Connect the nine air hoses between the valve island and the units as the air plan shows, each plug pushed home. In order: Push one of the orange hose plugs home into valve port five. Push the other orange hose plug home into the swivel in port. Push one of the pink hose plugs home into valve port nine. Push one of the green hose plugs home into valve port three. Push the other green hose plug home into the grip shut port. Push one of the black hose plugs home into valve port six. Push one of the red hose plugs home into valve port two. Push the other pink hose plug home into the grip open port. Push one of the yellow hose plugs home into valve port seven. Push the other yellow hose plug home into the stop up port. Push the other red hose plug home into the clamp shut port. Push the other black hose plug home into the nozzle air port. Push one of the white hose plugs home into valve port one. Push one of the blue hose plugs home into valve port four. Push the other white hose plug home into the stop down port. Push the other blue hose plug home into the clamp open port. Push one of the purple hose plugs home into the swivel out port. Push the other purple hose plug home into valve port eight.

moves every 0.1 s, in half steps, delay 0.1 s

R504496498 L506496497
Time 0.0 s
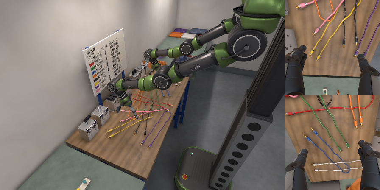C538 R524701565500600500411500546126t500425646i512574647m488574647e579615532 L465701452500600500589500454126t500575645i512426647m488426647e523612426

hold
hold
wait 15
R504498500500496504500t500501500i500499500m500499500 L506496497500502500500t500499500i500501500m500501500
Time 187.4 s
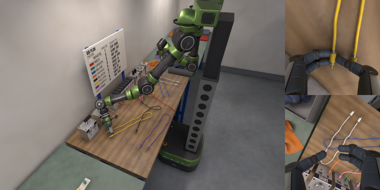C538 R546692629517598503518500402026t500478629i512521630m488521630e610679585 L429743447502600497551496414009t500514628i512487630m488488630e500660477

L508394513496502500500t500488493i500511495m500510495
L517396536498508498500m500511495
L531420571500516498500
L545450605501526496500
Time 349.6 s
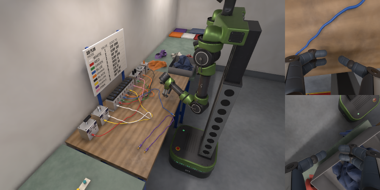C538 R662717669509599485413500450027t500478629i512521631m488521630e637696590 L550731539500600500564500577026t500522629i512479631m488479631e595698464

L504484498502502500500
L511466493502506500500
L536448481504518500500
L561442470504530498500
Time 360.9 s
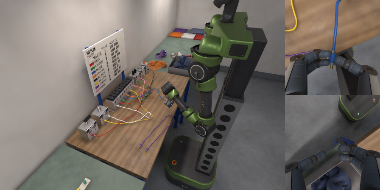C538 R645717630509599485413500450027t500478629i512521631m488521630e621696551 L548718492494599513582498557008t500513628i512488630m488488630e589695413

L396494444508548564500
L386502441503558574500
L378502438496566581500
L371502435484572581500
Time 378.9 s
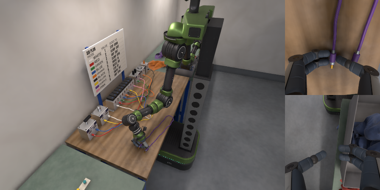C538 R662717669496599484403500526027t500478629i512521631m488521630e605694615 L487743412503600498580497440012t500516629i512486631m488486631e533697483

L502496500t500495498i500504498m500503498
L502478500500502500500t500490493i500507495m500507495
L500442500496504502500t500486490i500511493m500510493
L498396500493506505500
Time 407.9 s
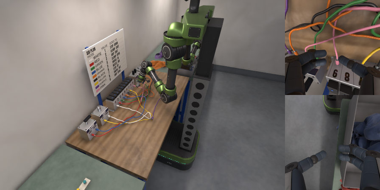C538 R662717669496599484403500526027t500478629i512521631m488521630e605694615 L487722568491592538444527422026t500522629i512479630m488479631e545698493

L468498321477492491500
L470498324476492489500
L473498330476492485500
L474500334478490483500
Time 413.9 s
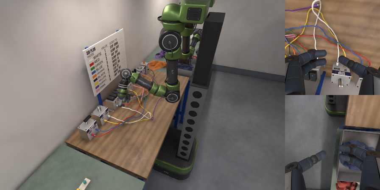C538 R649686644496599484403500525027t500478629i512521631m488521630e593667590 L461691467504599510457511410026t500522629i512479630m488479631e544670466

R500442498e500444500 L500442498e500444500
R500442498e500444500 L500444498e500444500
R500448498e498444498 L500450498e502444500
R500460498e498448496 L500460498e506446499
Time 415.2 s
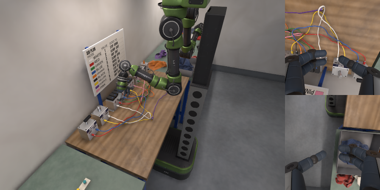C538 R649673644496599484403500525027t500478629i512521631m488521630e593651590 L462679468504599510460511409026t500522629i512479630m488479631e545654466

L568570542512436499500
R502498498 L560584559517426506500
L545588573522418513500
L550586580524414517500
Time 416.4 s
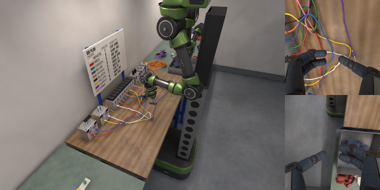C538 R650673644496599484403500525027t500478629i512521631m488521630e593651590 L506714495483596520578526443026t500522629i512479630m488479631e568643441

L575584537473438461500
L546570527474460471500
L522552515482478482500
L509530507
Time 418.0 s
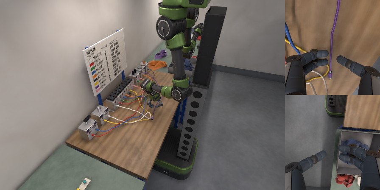C538 R650673644496599484403500525027t500478629i512521631m488521630e593651590 L518734501502600499596498472017t500517629i512483630m488484631e552649444

L497536504t500498499i500501500m500501499
L498530500t500495498i500503499m500503499
L498524498t500495498i500504499m500504499
L498520498t500502502i500500501m500499501
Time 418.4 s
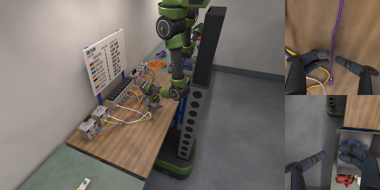C538 R649673644496599484403500525027t500478629i512521631m488521630e593651590 L517740502503600499596496472012t500514628i512485630m488486629e550651447

L500518498
L500516500
L500514498m500499501
hold
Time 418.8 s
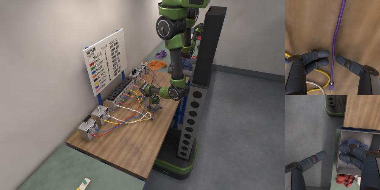C538 R649673644496599484403500525027t500478629i512521631m488521630e593651590 L517743502503600499596496472014t500516629i512485630m488485630e549651449

hold
hold
hold
Lt500496501i500504500m500505500
hold
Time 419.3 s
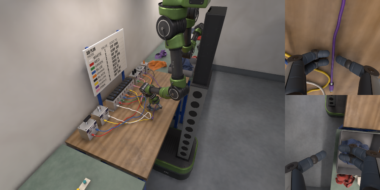C538 R650673644496599484403500525027t500478629i512521631m488521630e593651590 L517743502503600499596496472014t500516629i512485630m488485630e549651449

Li500504500
Lt500496501i500504500m500504500
L498504498i500504500m500504500
L498496498t500497502i500504501m500504501
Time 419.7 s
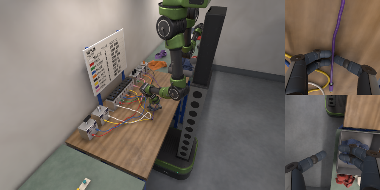C538 R650673644496599484403500525027t500478629i512521631m488521630e593651590 L517743502503600499596496472004t500511628i512490630m488490630e549651449

L502494502t500497502i500504501m500504501
L509494507500502500500t500496501i500505500m500505500
L522496515500504500500t500494499i500506499m500506499
L537498526500508502500t500499499i500507499m500507499
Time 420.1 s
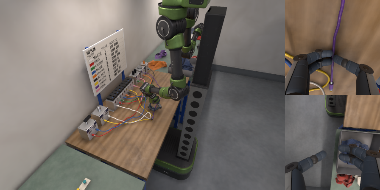C538 R649673644496599484403500525027t500478629i512521631m488521630e593651590 L518742503503600499596497471000t500509631i512492632m488493632e549651448

L549500534502510502500i500504498m500504498
L555500542502512502500t500495497
L558500543502514502500t500491495i500504496m500504496
L558500543502514502500
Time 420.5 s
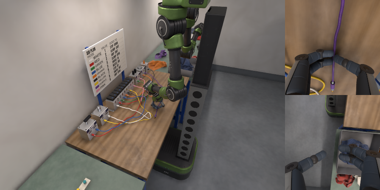C538 R649673644496599484403500525027t500478629i512521631m488521630e593651590 L525742509502600499594498466000t500510631i512494632m488495632e545651446

L558500543502514502500i500505497
L558500543502512502500
L553500540502510500500
L542500529502508500500
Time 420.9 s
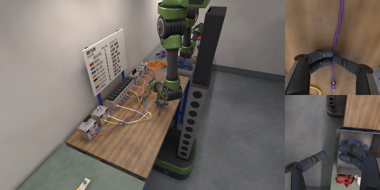C538 R649673644496599484403500525027t500478629i512521631m488521630e593651590 L534742516500600500591500459000t500509631i512494632m488494632e539652446

L528500519502506500500
L515500508
hold
hold
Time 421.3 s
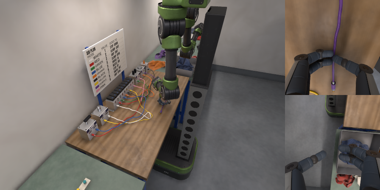C538 R649673644496599484403500525027t500478629i512521631m488521630e593651590 L539742519500600500590500456000t500509631i512494632m488494632e536652448

hold
Lt500493496
Lt500498497i500500498m500500498
Lt500507499i500492499m500492499
Lt500513499i500486499m500486499
Lt500513500i500487500m500486500
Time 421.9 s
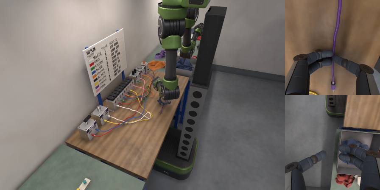C538 R649673644496599484403500525027t500478629i512521631m488521630e593651590 L539742519500600500590500456001t500510630i512491631m488492631e536652448

Li500491500
Lm500496500
Lt500501500
hold
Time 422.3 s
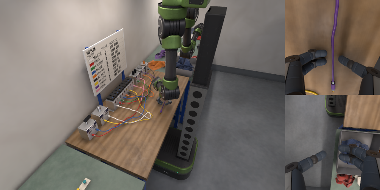C538 R649673644496599484403500525027t500478629i512521631m488521630e593651590 L539742519500600500590500456027t500522630i512479631m488479631e536652448

hold
L500498498
L500490498
L497482494
L494468481500498500500
L488458465500496500500
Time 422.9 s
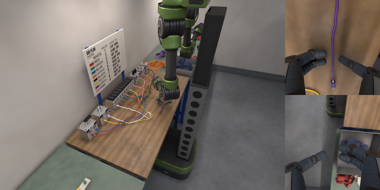C538 R649673644496599484403500525027t500478629i512521631m488521630e593651590 L539741519500600500590500456027t500522630i512479631m488479631e536652448

L482458448500492498500
L478466434500488498500
L475472427500484500500
L475478427498484500500
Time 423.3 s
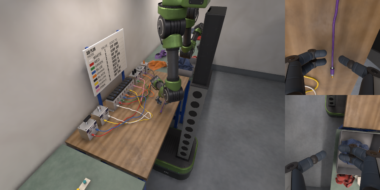C538 R649673644496599484403500525027t500478629i512521631m488521630e593651590 L536734511501600500592499460027t500522630i512479631m488479631e539650441

L478482438498486500500
L484488454500490500500
L491492473500494500500
L494496485
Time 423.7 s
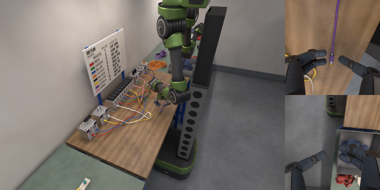C538 R649673644496599484403500525027t500478629i512521631m488521630e593651590 L533732502501600500595499467027t500522630i512479631m488479631e547647433

hold
hold
hold
L494522487
L491544475500498498500
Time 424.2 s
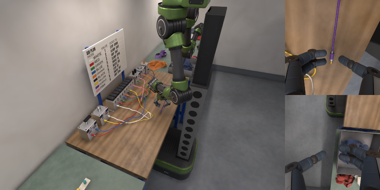C538 R649673644496599484403500525027t500478629i512521631m488521630e593651590 L532731501501600500595499468027t500522630i512479631m488479631e549646433

L488558465498498496500
L490558465498498496500
L491548475
L494538485
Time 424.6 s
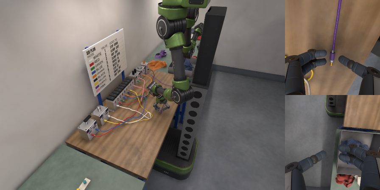C538 R649673644496599484403500525027t500478629i512521631m488521630e593651590 L531739496502600499595497469027t500522630i512479631m488479631e551647435

L497524492
hold
hold
hold
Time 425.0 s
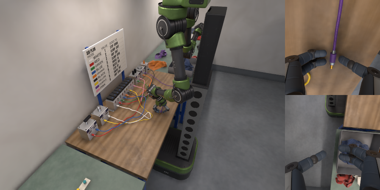C538 R650673644496599484403500525027t500478629i512521631m488521630e593651590 L530743495503600499595497469026t500522629i512479630m488479630e552647437

hold
L498506496t500496501i500505501m500505501
L498504496
Lm500505500
Lt500496501i500505500m500505500
Lt500496501i500505500m500505500
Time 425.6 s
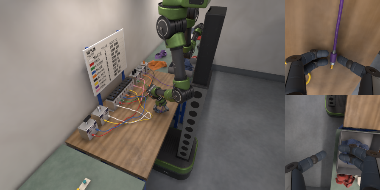C538 R650673644496599484403500525027t500478629i512521631m488521630e593651590 L530743495503600499595497469018t500519629i512483631m488484631e552647437

Lt500496500i500505500m500505500
Lt500496500i500505500m500505500
L500500498t500501501i500505500m500501500
L500484498t500498499i500502499m500502499
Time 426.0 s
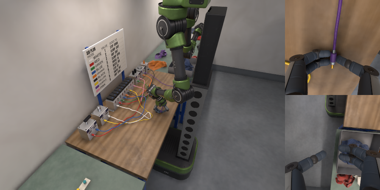C538 R650673644496599484403500525027t500478629i512521631m488521630e593651590 L530743495503600499595497469011t500516629i512488631m488488631e552647437

L500460498502500500500t500492495i500505496m500506496
L498414500506504501500t500486491i500508494m500510494
L495374507511508505500t500486491i500509494m500510494
L484360518517520510500i500510494m500511494
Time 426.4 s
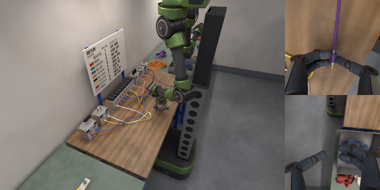C538 R649673644496599484403500525027t500478629i512521631m488521630e593651590 L530735495502600501595498468008t500514627i512489630m488489630e554646435

L472374534522530515500t500488493
L452412554525544521500
L436450570525556527500
L419478593524570531500
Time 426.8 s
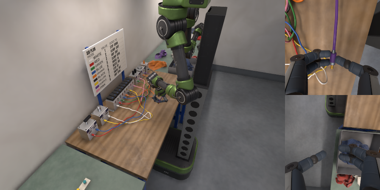C538 R650673644496599484403500525027t500478629i512521631m488521630e593651590 L525717501495599513588510453008t500513627i512489630m488489630e556643429

L408492608522582534500
L398498623516592534500
L394498634512600533500
L389498643504602530500
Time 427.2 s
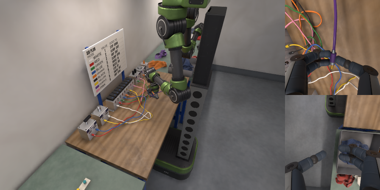C538 R649673644496599484403500525027t500478629i512521631m488521630e593651590 L510715519487595529555531423008t500513627i512489630m488489630e548648438

L387498649495602525500
L390500651484598516500
L393504648475592511500t500489494
L400520639470584504500
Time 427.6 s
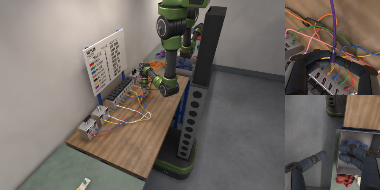C538 R649673644496599484403500525027t500478629i512521631m488521630e593651590 L492715542493594532502532405007t500513627i512489630m488489630e536654460

L409540626470574500500
L424566602475562497500
L441580576481550496500
L463574545488534497500
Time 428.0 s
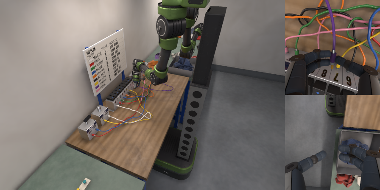C538 R649673644496599484403501525027t500478629i512521631m488521630e593651590 L478723562504598517464517408007t500513627i512489630m488489630e522651489

L479556523
L493534509498508498500
hold
hold
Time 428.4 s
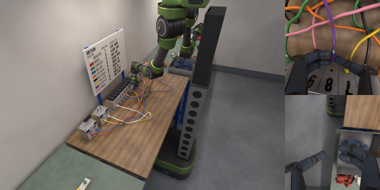C538 R649673644496599484403501525027t500478629i512521631m488521630e593651589 L474732567507599512454514413007t500513627i512489630m488489630e516647502

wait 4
L501498496
hold
L503498496
hold
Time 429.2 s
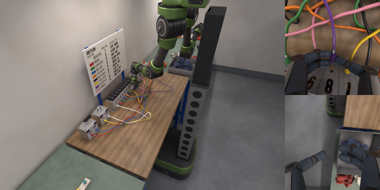C538 R649673644496599484403501525027t500478629i512521631m488521630e593651589 L475732567507599513453514413007t500513627i512489630m488489630e515646502

hold
hold
L489502505498498498500t500490495i500511493
L479506511497498494500
L475508513
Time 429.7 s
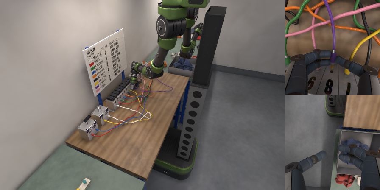C538 R649673644496599484403501525027t500478629i512521631m488521630e593651589 L475732567507599512454514413007t500513627i512489630m488489630e515646502

L479508511
L483504508
L485502506
L483502506
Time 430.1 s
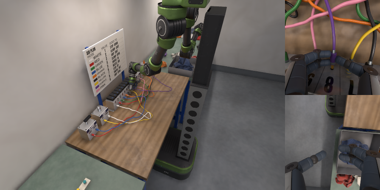C538 R649673644496599484403501525027t500478629i512521631m488521630e593651589 L471733569510599511455515412007t500514628i512489630m488490630e511643507

L483502508
L485502506
L489502505500498500500
hold
